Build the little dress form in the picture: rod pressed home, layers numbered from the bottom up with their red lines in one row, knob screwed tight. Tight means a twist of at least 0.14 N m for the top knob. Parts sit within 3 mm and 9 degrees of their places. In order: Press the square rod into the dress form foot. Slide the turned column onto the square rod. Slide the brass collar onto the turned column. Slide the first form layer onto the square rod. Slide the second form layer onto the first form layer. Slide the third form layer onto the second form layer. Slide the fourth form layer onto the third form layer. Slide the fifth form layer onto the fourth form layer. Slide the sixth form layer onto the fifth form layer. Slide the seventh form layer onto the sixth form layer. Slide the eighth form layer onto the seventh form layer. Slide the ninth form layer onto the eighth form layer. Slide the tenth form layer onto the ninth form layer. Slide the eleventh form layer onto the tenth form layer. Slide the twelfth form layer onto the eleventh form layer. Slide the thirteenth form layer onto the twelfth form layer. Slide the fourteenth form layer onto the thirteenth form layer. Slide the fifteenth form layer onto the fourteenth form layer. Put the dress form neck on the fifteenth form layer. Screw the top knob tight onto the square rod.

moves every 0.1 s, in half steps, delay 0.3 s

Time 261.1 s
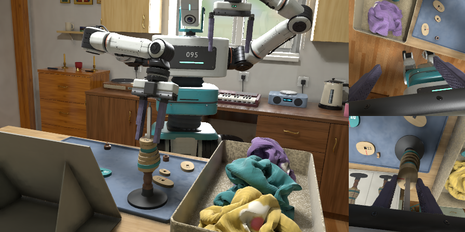C515 R484579473489595471593500463046e432511539 L552517560500600501400500492128e618484569

hold
hold
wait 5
R501498504
R504496511
R509492522
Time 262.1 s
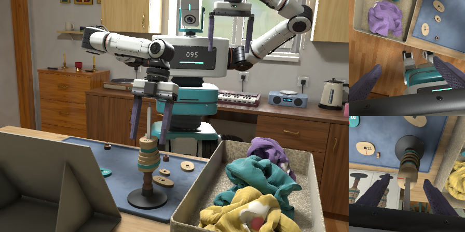C515 R484579473489595471593500463083e432511539 L552517560500600501400500492128e618484569

R513490532
R516486539
R518486543
R516486541
R513488534
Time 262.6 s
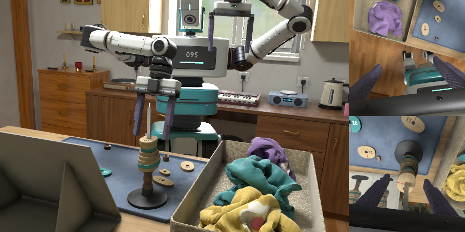C515 R486577479489595471593500463083e431510539 L552517560500600501400500492128e618484569

R508494524
R504498515
hold
hold
R502500500
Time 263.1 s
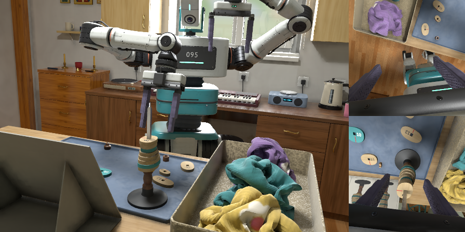C515 R490574488488595471593500463083e430507540 L552517560500600501400500492128e618484569

R502500500
R500500500
R493500503500496500500
R487498508500494500500
R475498514500492500500
R462498520500488500496
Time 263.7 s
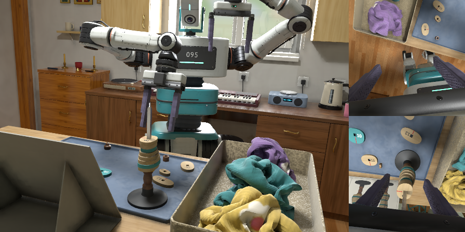C515 R490574488489595471593500463083e429507540 L552517560500600501400500492128e618484569

R449498530500482500500e436498535
R439498539500476500500
R428504543502470500507
R422510545502468500500
R423514541502466500500
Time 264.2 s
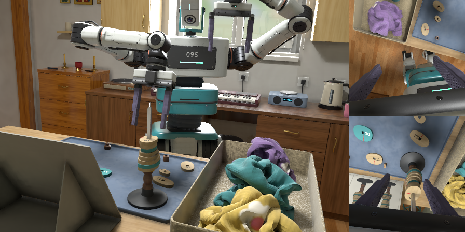C515 R481573493492595470596500473082e419507546 L552517560500600501400500492128e618484569

R427518537502464500500
R430522534502464502500
R432526532500464502500
R432528532500464500500
R433530530502464500500
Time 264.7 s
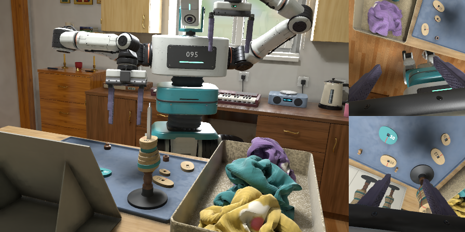C515 R461576505502595469600500505079e395514565 L552517560500600501400500492128e618484569

R435532530502464500500
R435534530500464500500
R433532528500464500500
R433530528500464502500
R433528528500464502500
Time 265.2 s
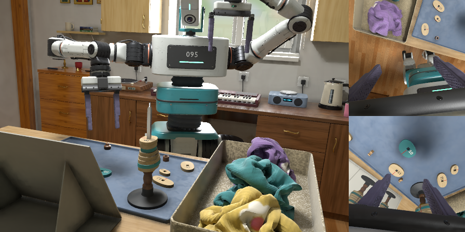C515 R443584513512595471592500538079e383523588 L552517560500600501400500492128e618484569

R435528528502464500500
R435530526502464500500
R433534526500464502500
R433534526500464502500e499512530
R433534528500466500503
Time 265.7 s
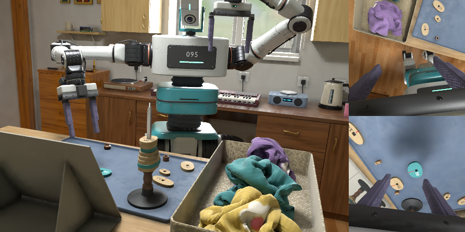C515 R424592521521595477574500567079e380528605 L552517560500600501400500492128e618484569

R433534530500466500500
R434532532500466502500
R432532532500468502500
R430532532500468500500
R430534534502472500500
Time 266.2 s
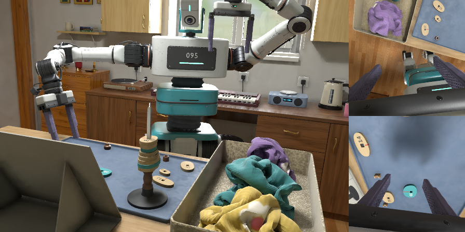C515 R406602529528595485548500588079e380530613 L552517560500600501400500492128e617485569

R430534534502476502500e500506498
R437534529500480502500 Le502496498
R443534526500486502500e501502494
R453536519500490502500
R465538515500494502500
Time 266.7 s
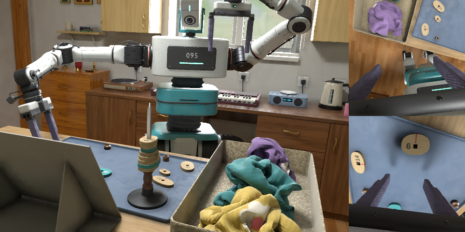C515 R386611538531595494522500598082e380530614 L552517560500600501400500492128e617485569

R478536509500496502500
R491534507
R497526504
R498518502
R498510500500500500500
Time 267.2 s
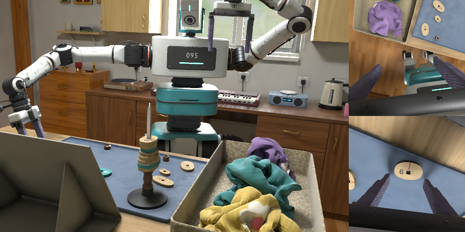C515 R375621543531595496513500599082e380530611 L552517560500600501400500492128e617485569

hold
hold
R500498500500500500480
hold
R500500500
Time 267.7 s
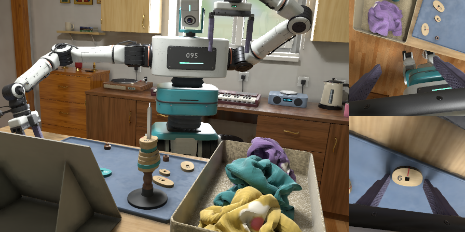C515 R374625544531595496512500599082e380530609 L552517560500600501400500492128e617485569

hold
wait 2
R502494500
R500484498
R498468498
R500454498
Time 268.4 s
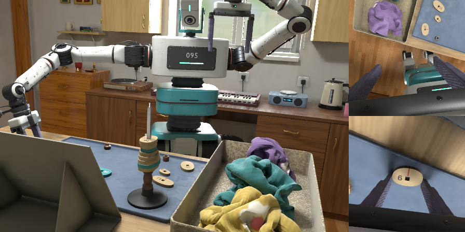C515 R374625544531595496513500599071e380530610 L552517560500600501400500492128e617485569

R509440493
R520430487500502500500
R536430479
R551434472500504498500
R565440462500504498500
